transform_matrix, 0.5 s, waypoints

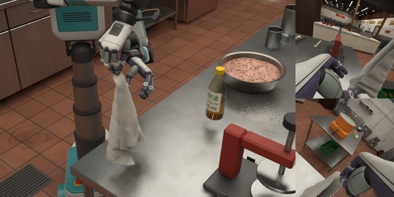R 592 148 364, -1 0 -100, 77 -64 0, 0, tips 16 46 119, 21 59 122, 4 57 122, -12 53 120, -28 56 107. L 464 207 200, 71 -41 -57, -51 -86 0, 38, tips 15 -21 122, 21 -74 123, 4 -74 123, -13 -75 120, -28 -77 107. Camera 1591 122 914, -83 10 -55, 11 99 1
right matrix: 0.639 0.770 -0.005 0.592 0.770 -0.639 -0.001 0.148 -0.004 -0.003 -1.000 0.364; gripper: 0.000; thumb: 0.016 0.046 0.119; index: 0.021 0.059 0.122; middle: 0.004 0.057 0.122; ring: -0.012 0.053 0.120; little: -0.028 0.056 0.107
left matrix: 0.494 -0.506 0.707 0.464 -0.290 -0.863 -0.415 0.207 0.820 0.000 -0.573 0.200; gripper: 0.038; thumb: 0.015 -0.021 0.122; index: 0.021 -0.074 0.123; middle: 0.004 -0.074 0.123; ring: -0.013 -0.075 0.120; little: -0.028 -0.077 0.107

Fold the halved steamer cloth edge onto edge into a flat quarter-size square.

right matrix: 0.638 0.770 -0.005 0.592 0.770 -0.638 -0.001 0.148 -0.004 -0.003 -1.000 0.364; thumb: 0.017 0.054 0.115; index: 0.020 0.049 0.119; middle: 0.004 0.054 0.121; little: -0.027 0.056 0.108
left matrix: 0.494 -0.506 0.707 0.464 -0.290 -0.862 -0.415 0.208 0.820 -0.001 -0.573 0.200; middle: 0.004 -0.074 0.122; little: -0.028 -0.077 0.108
